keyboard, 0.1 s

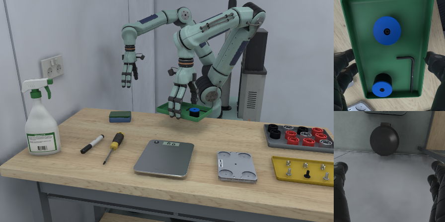R -212 426 1633, 0 100 0, -21 0 -98, 152, tips 0 -92 177, 15 90 178, -15 90 178. L 76 400 1086, 0 100 0, 57 0 82, 124, tips 0 76 176, 15 -70 178, -15 -70 178. Camera 496, 0 36 93, 100 0 0

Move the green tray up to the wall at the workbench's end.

L> a14 r1 s1 e3 x15
